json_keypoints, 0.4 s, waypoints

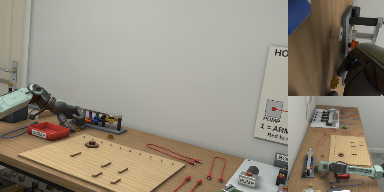R 720 -88 7, 2 -81 -58, 100 2 0, 22, tips 22 28 129, 22 85 131, 8 53 89, -13 49 80. Base. Camera -389 -1023 439, 86 48 -17, 50 -86 12
{"arm": {"points": [717.4, 9.0, 76.6, 699.0, -89.0, 6.6, 741.0, -87.9, 6.7], "thumb": [22.4, 27.7, 129.2], "index": [22.3, 85.1, 130.9], "middle": [8.3, 52.7, 89.2], "ring": [-13.1, 48.6, 80.3]}, "base": [0.0, 0.0, 0.000]}

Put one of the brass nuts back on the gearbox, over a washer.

{"arm": {"points": [717.6, 11.6, 76.0, 702.9, -86.3, 6.0, 737.4, -85.5, 6.1], "thumb": [22.0, 32.8, 129.1], "index": [23.3, 79.0, 130.9], "middle": [8.3, 52.5, 88.7], "ring": [-13.1, 48.7, 81.0]}}
